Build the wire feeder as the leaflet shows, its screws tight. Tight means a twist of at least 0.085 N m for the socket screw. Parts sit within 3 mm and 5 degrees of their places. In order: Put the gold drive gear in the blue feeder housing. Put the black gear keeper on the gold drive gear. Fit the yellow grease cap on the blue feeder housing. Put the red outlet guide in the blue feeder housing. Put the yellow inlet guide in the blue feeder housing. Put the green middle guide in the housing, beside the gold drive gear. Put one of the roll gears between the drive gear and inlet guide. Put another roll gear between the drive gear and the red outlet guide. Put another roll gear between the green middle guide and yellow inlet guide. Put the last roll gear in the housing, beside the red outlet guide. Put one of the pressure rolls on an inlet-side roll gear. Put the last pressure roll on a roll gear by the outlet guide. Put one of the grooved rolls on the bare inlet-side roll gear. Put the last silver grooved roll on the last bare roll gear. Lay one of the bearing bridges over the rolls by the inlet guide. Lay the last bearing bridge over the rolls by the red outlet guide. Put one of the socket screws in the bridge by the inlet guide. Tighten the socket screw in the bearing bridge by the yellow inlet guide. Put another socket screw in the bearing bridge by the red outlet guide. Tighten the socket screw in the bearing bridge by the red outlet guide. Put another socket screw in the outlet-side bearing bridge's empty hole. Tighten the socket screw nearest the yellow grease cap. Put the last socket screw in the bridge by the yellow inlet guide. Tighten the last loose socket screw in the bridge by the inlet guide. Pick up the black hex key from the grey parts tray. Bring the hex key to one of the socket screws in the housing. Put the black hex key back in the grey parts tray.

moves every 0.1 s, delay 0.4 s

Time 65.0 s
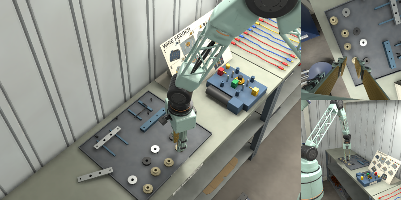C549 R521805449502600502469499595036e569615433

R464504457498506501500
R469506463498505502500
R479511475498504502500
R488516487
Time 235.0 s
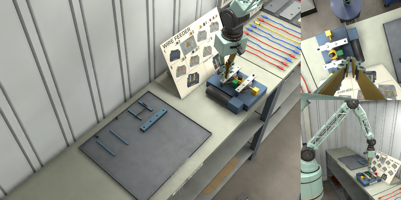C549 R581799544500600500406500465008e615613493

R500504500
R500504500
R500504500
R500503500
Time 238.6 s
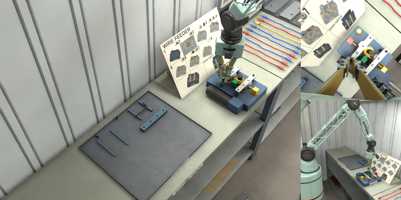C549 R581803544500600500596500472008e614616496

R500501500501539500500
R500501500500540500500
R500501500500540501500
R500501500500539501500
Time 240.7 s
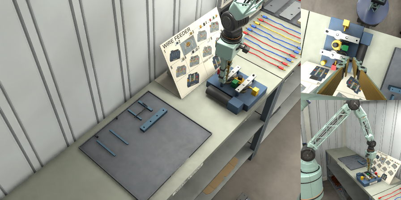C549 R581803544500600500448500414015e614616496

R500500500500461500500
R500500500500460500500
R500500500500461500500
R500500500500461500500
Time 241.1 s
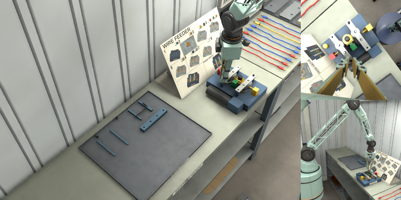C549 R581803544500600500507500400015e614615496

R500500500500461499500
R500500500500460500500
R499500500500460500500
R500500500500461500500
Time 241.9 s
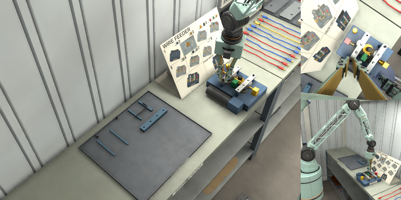C549 R581803544500600500596500473015e614616496

R500500500500460500500
R500500500500460500500
R500500500500461500500
R500500500500461500500
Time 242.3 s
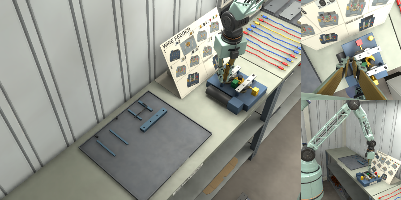C549 R581803544500600500594500533015e614616496

R500500500500461500500
R500500500500460500500
R500500500500460500500
R500500500500461500500
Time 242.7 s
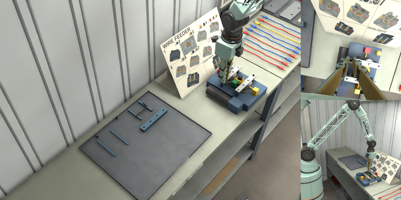C549 R581803544500600500558501581015e614616496

R500500500500461500500
R500500500500461500500
R500499500500461500500
R500499500500461500500
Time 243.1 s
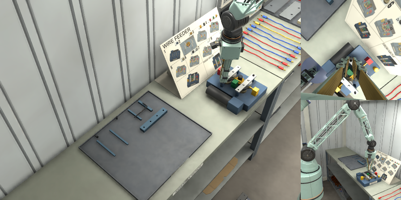C549 R581803544500600499500501600015e614616496

R500500500500460500500
R500500500500460500500
R500500500500461500500
R500500500500461500500
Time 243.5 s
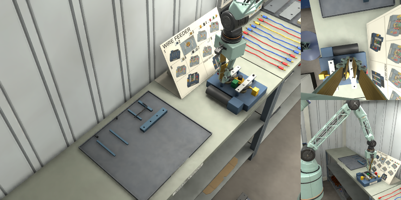C549 R581803544500600499443501582015e614616496

R500500500500461500500
R500500500500461500500
R500500500500460500500
R500500500500465500485
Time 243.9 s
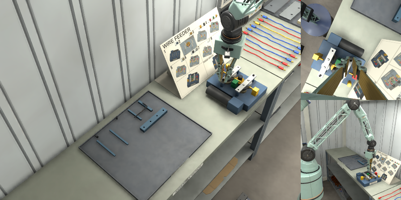C549 R581803544500600500406501534015e614616496

R500500500500481500500
hold
hold
hold
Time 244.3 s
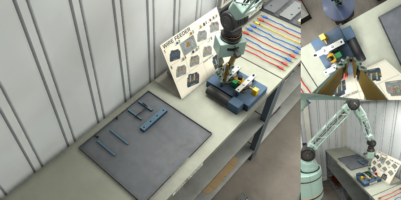C549 R581803544501600500402501481015e614616496

hold
hold
hold
R500500500500517501500
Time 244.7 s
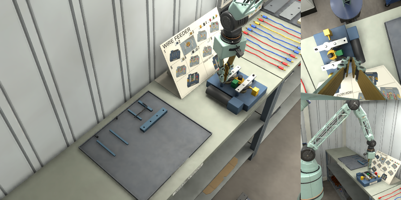C549 R581803544501600500406501465008e614616496

R500500500500534501500
R500500500500539500500
R500500500500539499500
R500500500500539500500
R500500500500540501500
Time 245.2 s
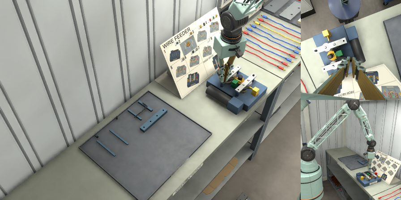C549 R581803544500600500403500475008e614616496

R500500500500540500500
R500500500500539499500
R500500500500539500500
R500500500500539501500
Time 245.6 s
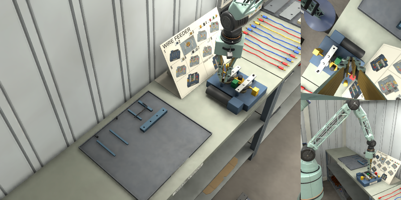C549 R581803544500600500406500535008e614616496

R500500500500540501500
R500500500500540499500
R500500500500539499500
R500500500500539501500
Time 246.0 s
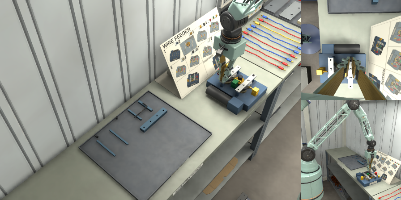C549 R581803544501600500444500583008e614616496

R500500500500539501500
R500500500500540500500
R500500500500540499500
R500500500500539500500
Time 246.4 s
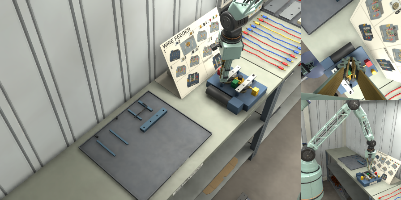C549 R581803544501600500494500600008e613616495

R500500500500540501500
R500500500500540501500
R500500500500539500500
R500500500500539500500
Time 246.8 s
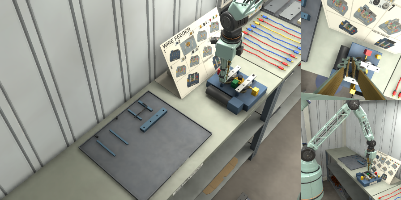C549 R581803544501600500559499581008e613616495

R500500500500540500500
R500500500500540501500
R500500500500539501500
R500500500500539500500
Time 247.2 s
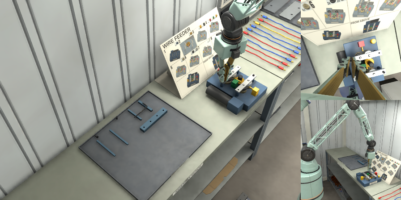C549 R581803544500600500595500532008e614615495

R500499500500539500500
R500499500500539500500
R500499500500540500500
R500499500500540500500
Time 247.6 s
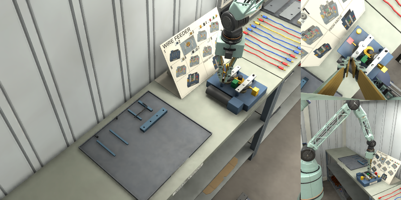C549 R581803544500600500596500472008e614615496

R500499500500539501500
R500499500500539501500
R500499500500539500500
R500499500500539499500
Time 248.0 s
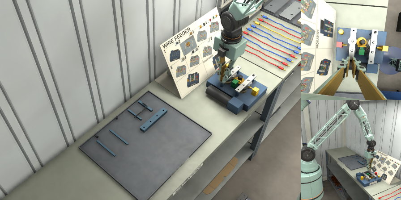C549 R581803544500600500568500427008e614616495

R500499500500540500500
R500499500500540501500
R500499500500539501500
R500499500500534499510
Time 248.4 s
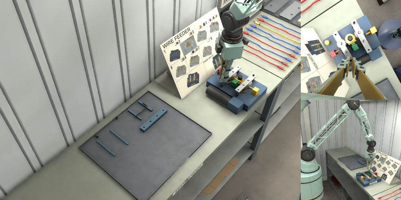C549 R581803544500600500506500400008e614615496

R500499500500519499506
hold
hold
hold
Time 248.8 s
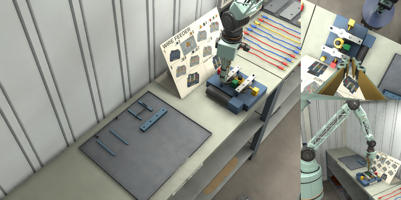C549 R581803544499600500447500415008e614615496

hold
hold
hold
hold
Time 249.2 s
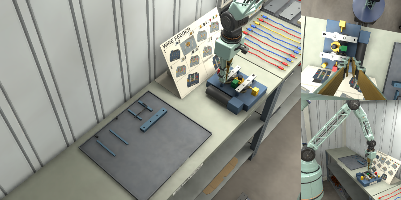C549 R581803544500600500434500425008e614616496

hold
R500500500500483500500
R500500500500467501500
R500500500500461501500
R501500500500460500500
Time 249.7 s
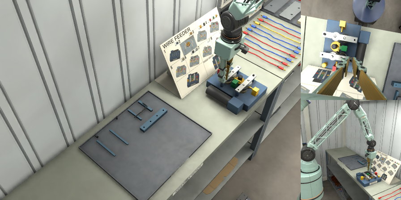C549 R581803544500600500434500425015e614615495

R500500500500460500500
R500500500500461500500
R500501500500461500500
R500501500500460500500
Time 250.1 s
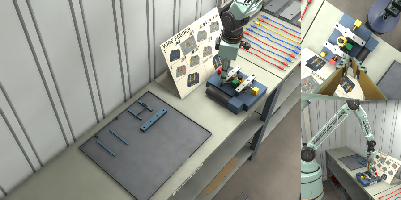C549 R581803544500600500476500403015e614615496

R500500500500460500500
R500500500500461499500
R500500500500461499500
R500500500500461500500
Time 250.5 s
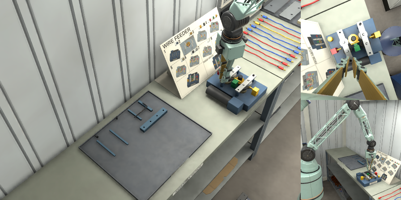C549 R581803544500600500537500407015e614615496

R500500500500461500500
R500500500500461500500
R500500500500460500500
R500500500500460500500
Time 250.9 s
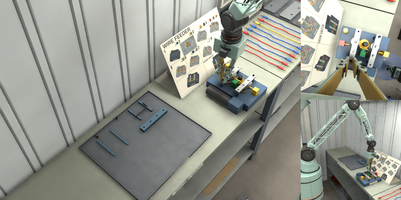C549 R581803544500600500584500445015e614616496

R500500500500461500500
R500500500500461500500
R500500500500461500500
R500500500500461500500
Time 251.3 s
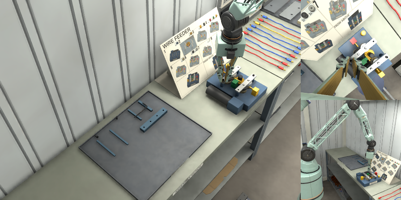C549 R581803544500600500600500503015e614615496

R500500500500460500500
R500500500500460500500
R500501500500461500500
R500501500500461500500
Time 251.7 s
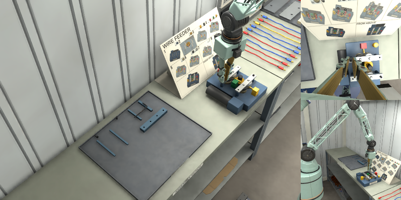C549 R581803544500600500580500560015e614615496

R500500500500461500500
R500500500500461500500
R500500500500461500500
R500500500500460500500
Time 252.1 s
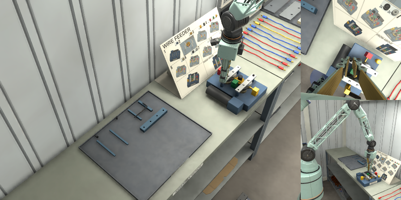C549 R581803544500600500531500595015e614616496

R500500500500460500500
R500500500500461500500
R500500500500461500500
R500500500500461500500
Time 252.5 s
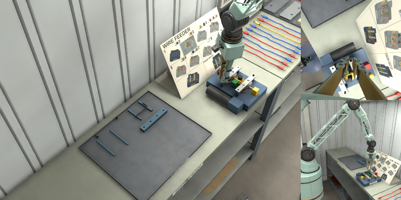C549 R581803544500600500471500596015e614616496

R500500500500461500500
R500500500500461500500
R500500500500460500500
R500500500500460500500
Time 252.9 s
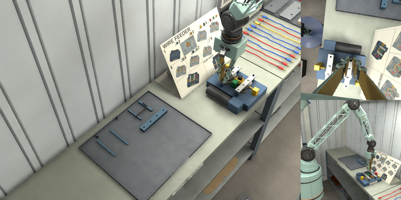C549 R581803544500600500421500561015e614616496

R500500500500461500500
R500500500500466500485
R500500500500481500500
hold
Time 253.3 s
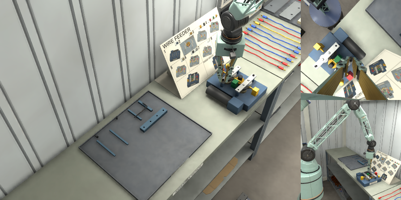C549 R581803544500600500400500504015e614616496

hold
hold
hold
hold
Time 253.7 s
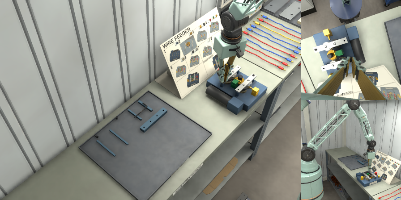C549 R581803544500600500406500465008e614616496

hold
R500501500500517500500
R500501500500534500500
R500501500500539500500
R500501500500539500500
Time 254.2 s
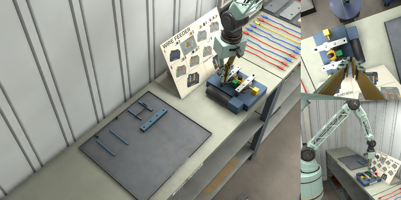C549 R581803544500600500406500466007e614616496

R500501500500540500500
R500501500500540500500
R500501500500540500500
R500501500500540500500
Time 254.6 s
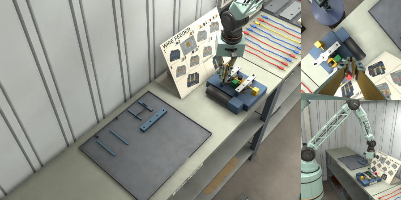C549 R581803544500600500401500513007e614616496

R500501500500539500500
R500501500500539500500
R500501500500539500500
R500501500500540500500
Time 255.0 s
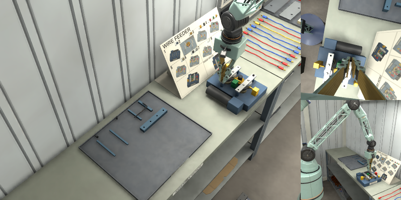C549 R581803544500600500427500568007e614616496

R500501500500540500500
R500501500500539500500
R500501500500539500500
R500501500500540500500
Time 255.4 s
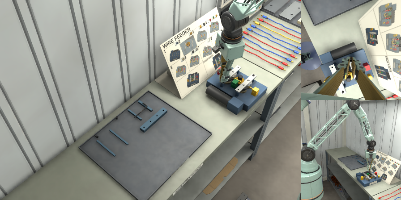C549 R581803544500600500479500598007e614616496

R500501500500540500500
R500501500500539500500
R500501500500539500500
R500501500500539500500
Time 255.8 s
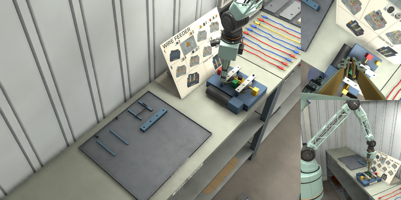C549 R581803544500600500539500592007e614616496

R500501500500539500500
R500501500500540500500
R500501500499540500500
R500501500499539500500
